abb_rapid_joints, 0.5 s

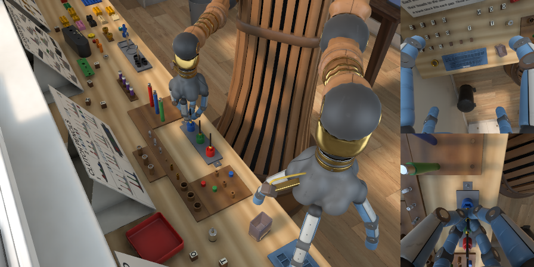R joints 17 -14 -27 114 -6 -101 -94, 431 -143 81, 0 0 -100, -20 98 0, 3, tips 0 -10 179, 12 1 179, 0 13 180, -11 0 179. L joints 7 52 3 61 -2 -113 80, 849 359 361, 0 0 -100, 0 -100 0, 195, tips 0 110 179, 110 0 179, 0 -110 179, -110 0 179. Torso joints 510. Camera 1302 361 1020, -61 -33 -72, -45 89 -2
T_ROB_R: MoveAbsJ [17.3,-13.8,-26.8,113.7,-6.3,-101.1,-93.7], vmax, fine, tool0;
T_ROB_R: g_MoveTo 3.1;
T_ROB_R: Set_thumb [0.0,-9.6,179.0];
T_ROB_R: Set_index [11.8,0.8,178.5];
T_ROB_R: Set_middle [0.2,13.1,180.0];
T_ROB_R: Set_ring [-11.3,0.3,179.2];
T_ROB_L: MoveAbsJ [7.4,51.7,2.6,61.3,-2.3,-112.9,80.1], vmax, fine, tool0;
T_ROB_L: g_MoveTo 195.4;
T_ROB_L: Set_thumb [0.0,109.8,178.8];
T_ROB_L: Set_index [109.8,0.0,178.8];
T_ROB_L: Set_middle [0.0,-109.8,178.8];
T_ROB_L: Set_ring [-109.8,0.0,178.8];
Set_torso [510.1];

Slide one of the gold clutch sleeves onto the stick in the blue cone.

T_ROB_R: MoveAbsJ [17.3,-13.9,-26.4,112.4,-6.2,-99.6,-93.9], vmax, fine, tool0;
T_ROB_R: g_MoveTo 0.0;
T_ROB_R: Set_thumb [0.0,1.6,172.7];
T_ROB_R: Set_index [-2.3,1.2,170.5];
T_ROB_R: Set_middle [0.1,-5.3,169.2];
T_ROB_R: Set_ring [3.6,2.8,170.2];
